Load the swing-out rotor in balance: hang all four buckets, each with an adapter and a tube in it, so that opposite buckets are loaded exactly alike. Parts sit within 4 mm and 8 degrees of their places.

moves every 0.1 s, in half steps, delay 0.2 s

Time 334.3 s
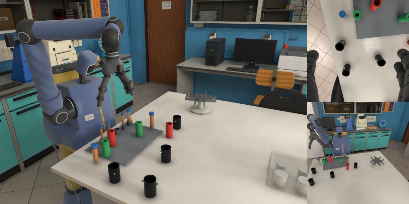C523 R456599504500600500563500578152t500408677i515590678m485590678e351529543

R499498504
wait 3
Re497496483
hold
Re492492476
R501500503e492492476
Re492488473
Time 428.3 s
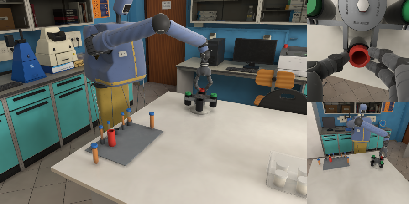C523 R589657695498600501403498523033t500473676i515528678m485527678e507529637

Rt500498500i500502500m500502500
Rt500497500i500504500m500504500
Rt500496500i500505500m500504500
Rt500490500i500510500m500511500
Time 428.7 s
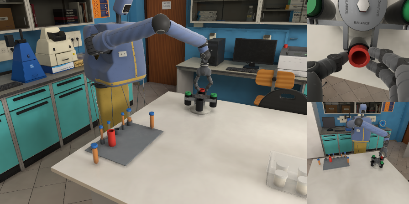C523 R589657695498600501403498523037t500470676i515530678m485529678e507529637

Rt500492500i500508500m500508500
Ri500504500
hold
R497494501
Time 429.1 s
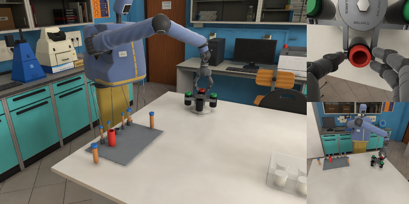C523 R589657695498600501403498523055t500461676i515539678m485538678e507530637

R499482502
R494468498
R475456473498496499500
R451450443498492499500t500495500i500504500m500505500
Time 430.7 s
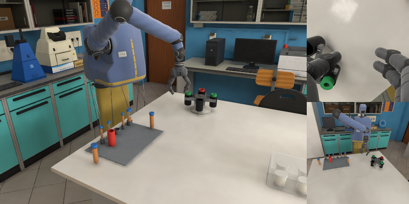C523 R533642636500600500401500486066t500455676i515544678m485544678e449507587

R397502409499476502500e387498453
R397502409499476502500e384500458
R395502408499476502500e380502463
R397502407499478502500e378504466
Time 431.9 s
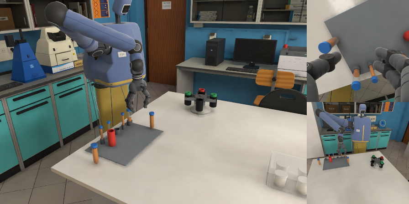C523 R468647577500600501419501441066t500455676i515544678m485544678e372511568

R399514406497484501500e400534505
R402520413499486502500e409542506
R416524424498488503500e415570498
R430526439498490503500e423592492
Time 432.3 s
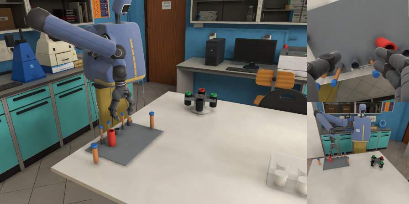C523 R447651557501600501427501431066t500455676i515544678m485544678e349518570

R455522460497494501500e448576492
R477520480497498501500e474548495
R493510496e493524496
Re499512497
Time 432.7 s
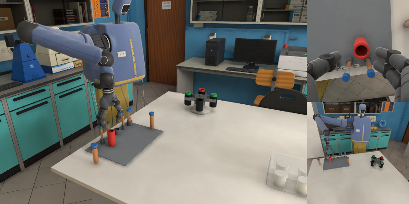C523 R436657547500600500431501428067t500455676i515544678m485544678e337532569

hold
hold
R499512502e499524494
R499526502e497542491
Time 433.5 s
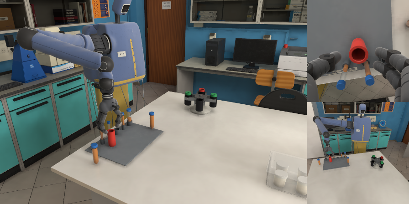C523 R436664546500600500431500428066t500455676i515543678m485543678e337539567

R499504504t500506500i500494500m500494500
Rt500511500i500488500m500489500
Rt500510501i500489501m500489501
Rt500511501i500489501m500489501
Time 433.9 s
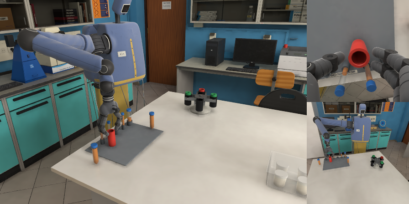C523 R436666547500600500431500428049t500464676i515535678m485536677e337541566

Rt500503500i500497500m500497500
Rt500511496i500491497m500492497
Rt500520492i500484494m500486495
R501496503t500523490i500482493m500483494
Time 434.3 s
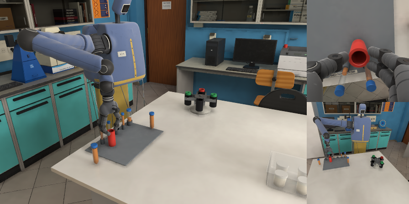C523 R436666547500600500431500428035t500471676i515528678m485528678e337541566

R501482503t500524491i500480494m500482495
R506462506
R520436516i500480494
R540416530m500482494e525460502
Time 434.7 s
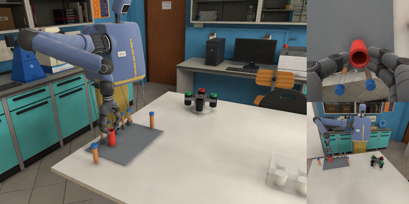C523 R436663547500600500431500428032t500473675i515528678m485528678e337540567

R569416548e555448496
R592424564e579448490
R606436576e595450487
R607444581e600454490
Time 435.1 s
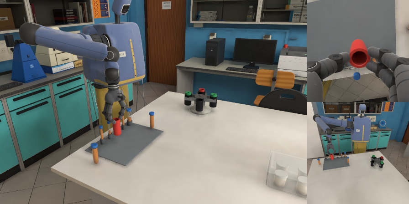C523 R449647555500600499431499428032t500473675i515528678m485527678e347530566

R606452583e603458494
R607456584e608462497
R611462586500500500500e615466500
R612466587e620468504
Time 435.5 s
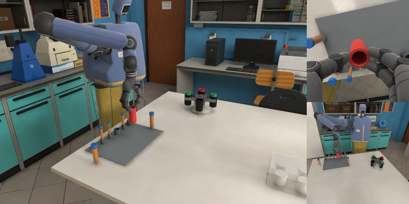C523 R471637572499600499431499428032t500473675i515528678m485527678e369519565

R618466586e624472509
R621466586e625474514
R618470586e624480520
R612470587e619480527
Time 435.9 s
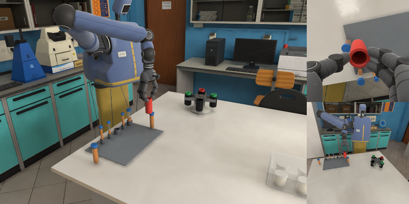C523 R496631589499600498431498428032t500473675i515528678m485527678e396511568

R613474583e619486531
R615480580500500500500e621492535
R614484579e620496540
R613484583e617498545
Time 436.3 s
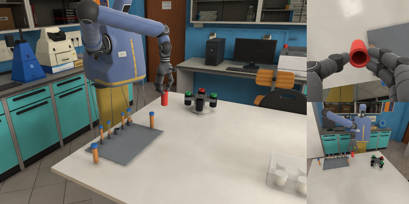C523 R520626606498600498431498428032t500473675i515528678m485527678e423507575

R615488587e617500552
R620492590e620506559
R620496590e621510564
R618498589e616514568
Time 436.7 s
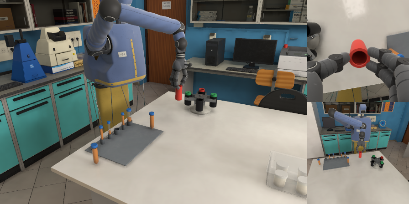C523 R544624624498600499431497428032t500473675i515528678m485527678e449506587

R614506588e612520573
R609514585e606520578
R593526570e590504582
R573536553e572508568
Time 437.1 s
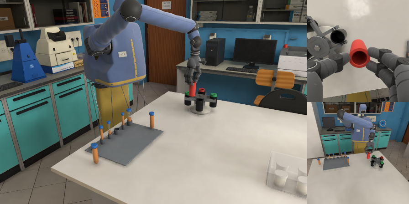C523 R568626642497600499431497428032t500473675i515528678m485527678e472508604

R540536530
R514530512
R498518499
hold
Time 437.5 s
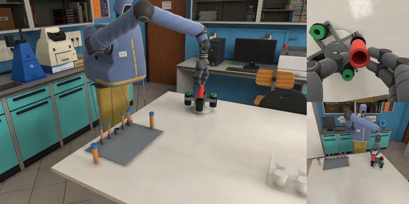C523 R578633649498600499431497428032t500473675i515528678m485527678e483511613

hold
hold
hold
hold
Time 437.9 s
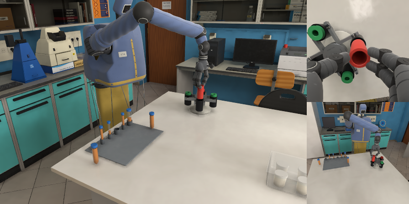C523 R578634649498600499431498428032t500473675i515528678m485527678e482511612

R501498503
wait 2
R497504505497500501500
R497510505
R497518505
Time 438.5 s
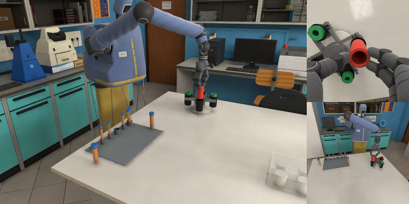C523 R578634649499600499431498428032t500473675i515528678m485527678e483511612

R498524503
R501536503
R501544503
R499550504
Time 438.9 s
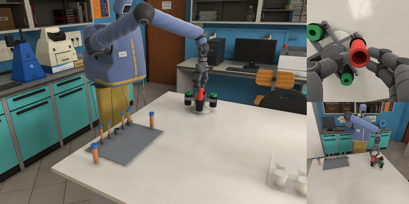C523 R578639649498600497431497428032t500473675i515528678m485527678e484514612

R498550503
R498548503
R499542502
R500532500
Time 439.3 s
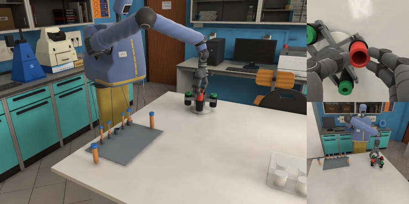C523 R577650649498600498431497428032t500473675i515528678m485527678e487521611

R499524502
R499510504t500522492i500479493
hold
hold
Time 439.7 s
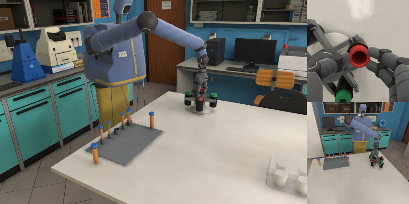C523 R578657649498600498431497428032t500473675i515528678m485527678e488525610

R499498502
Rt500517494i500484495m500486496
Rt500506499i500495499m500495499
Rt500499500i500501500m500501500
Rt500498500i500502500m500502500
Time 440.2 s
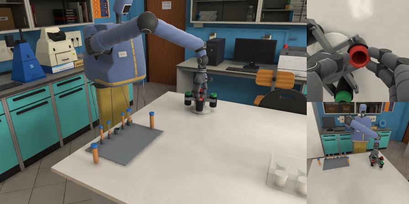C523 R577657649498600498431497428032t500473676i515528678m485527678e488525610

Rt500497500i500503500m500503500
Rt500497500i500504500m500504500
Rt500490500i500510500m500510500
Ri500508500m500508500
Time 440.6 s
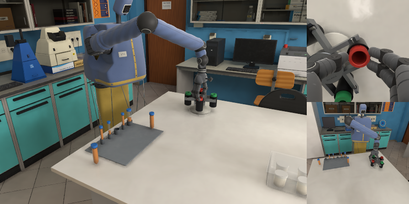C523 R577657649498600498431497428039t500469676i515531678m485531678e488525610

hold
hold
R501496503
R501484503
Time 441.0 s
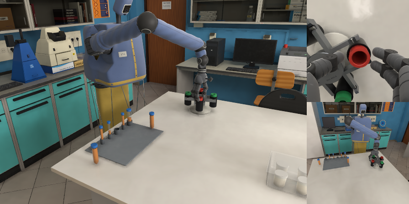C523 R577657649498600498431497428056t500460676i515539678m485538678e488525610

R494470501
R476456489
R450450474
R419456453e426462445
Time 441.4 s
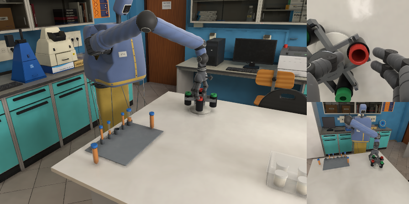C523 R576652648498600497431497428056t500460676i515539678m485539678e485522609

R395468437e407466430
R382480428502500501500e395476423
R380488427e391484422
R382494428502500501500e389490428
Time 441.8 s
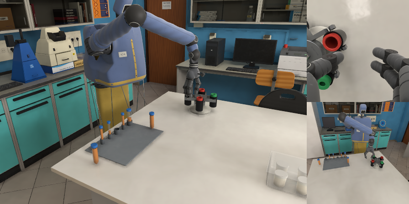C523 R556645636499600497431498428056t500460676i515539678m485539678e466514595

R387496431e392494435
R389498433e392496442
R390500434502500501500e389498447
R390502434
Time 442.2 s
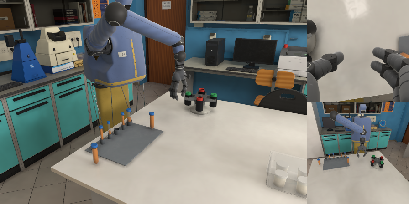C523 R532644621500600498431499428056t500460676i515539678m485539678e443511581

R387504431
R386508433
R391512436e387512468
R409518449e406514475
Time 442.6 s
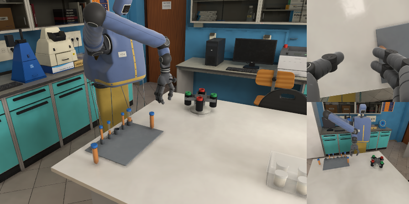C523 R509645606500600499431500428056t500460676i515539678m485539678e417512571

R432524462e431520480
R461526479e462522484
R482522491e485518490
R496510499e496510495
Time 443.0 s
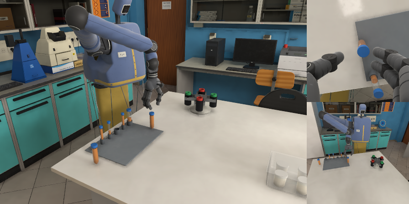C523 R494651597500600500431500428056t500460676i515539678m485539678e402516567

R499502502500500500500e496506495
hold
hold
R499514504
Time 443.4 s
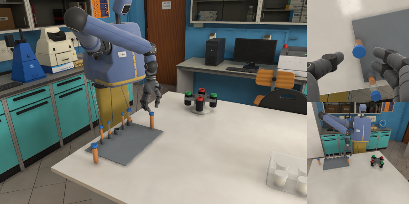C523 R493652596500600500431500428056t500460676i515539678m485539678e401516566

R501528503
R501536503
R502532501t500503501i500495500m500496500
R501524503t500504501m500495500
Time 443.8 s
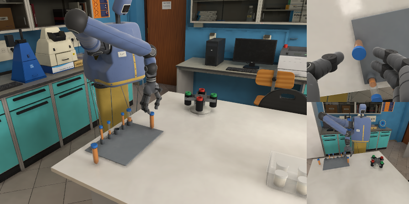C523 R493657596500600500431500428056t500460676i515539678m485539678e403520565

R499516504t500508500i500491500m500491500
Rt500512500i500487500m500488500
Rt500513500i500487500m500488500
Rt500512500i500488500m500488500
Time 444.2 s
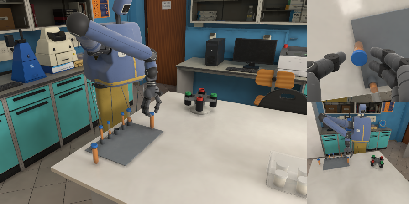C523 R493662596500600500431500428040t500468677i515530678m485530678e404523564

Rt500504499i500497499m500497499
Rt500510496i500491497m500492497
Rt500520491i500485493m500486494
Rt500524489i500481492m500482493
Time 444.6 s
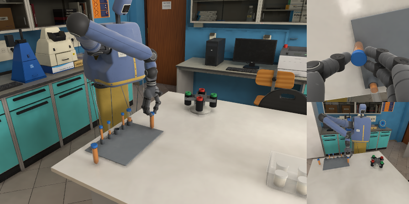C523 R493662596500600500431500428025t500476677i515522678m485523678e404523564

R501494503t500523490i500482493
R501484503m500482494
R501466506
R508440510e493464514
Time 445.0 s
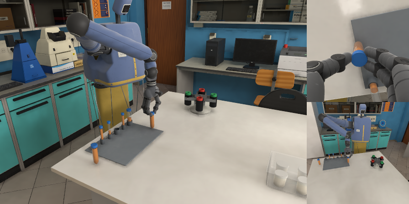C523 R493661596500600500431500428022t500478675i515521677m485522677e404522564

R522420522
R550420551
R577434578e583462531
R591448590e604464539
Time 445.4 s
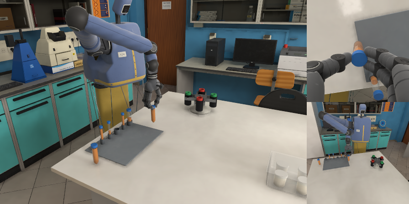C523 R498647601501600499431500428022t500478675i515521677m485522677e406513568

R595452592501500503500
R593454591
R594456594500500500500
R595460592e602480556
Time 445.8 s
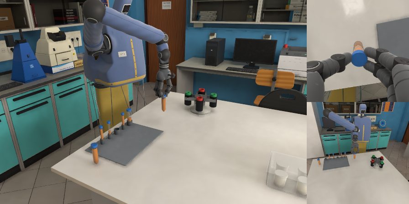C523 R517637619499600499431499428022t500478675i515521677m485522677e428506578

R596462593
R597464596500500500500
R597466599
R597472599e600492574
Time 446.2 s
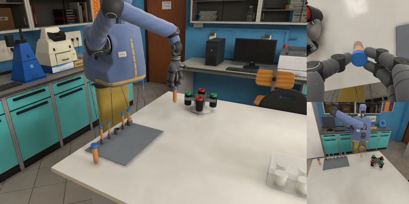C523 R537629638498600499431498428021t500478675i515521677m485522677e450502591

R595476600498500499500
R593480601
R592482600
R592484600500500500500
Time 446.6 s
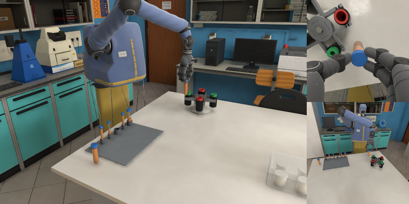C523 R557624659498600498431497428021t500478675i515521677m485522677e470500608

R591486605
R588494605
R584502602e576516599
R571508588e564518588
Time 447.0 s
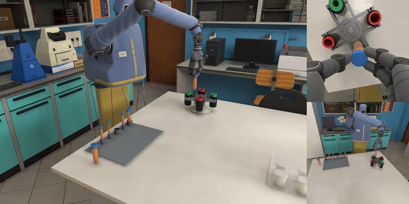C523 R576622679497600498431497428021t500478675i515521677m485522677e488502627

R555510573e550522572
R532512546e533522541
R513510523e519518518
R503504507
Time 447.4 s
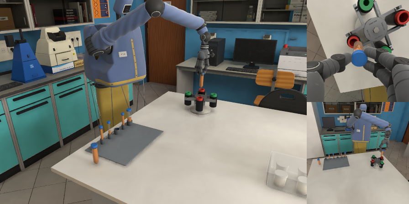C523 R588625695497600498431496428021t500478675i515521677m485522677e499506643

hold
hold
hold
hold
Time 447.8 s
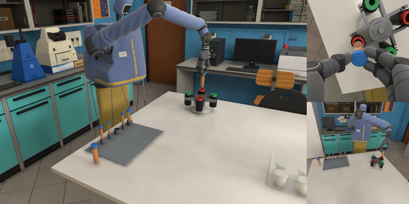C523 R589626696498600498431497428021t500478675i515521677m485522677e500507644

hold
R497498501
R496498499
Rt500522491m500481493
R497496501
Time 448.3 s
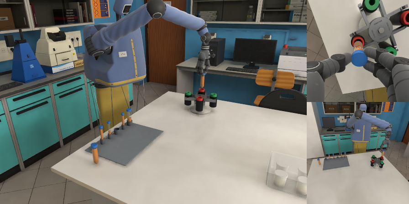C523 R589626696498600498431497428021t500478675i515521677m485522677e500507643

hold
hold
R497502501
R497510498
R497518501
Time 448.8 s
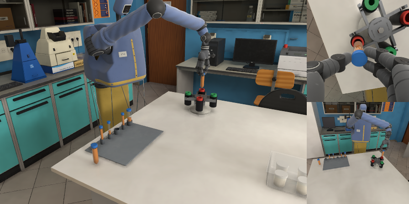C523 R589626695498600498431497428021t500478675i515521677m485522677e500507643

R498524503
R498536503
R499546502
R500554500501500498500
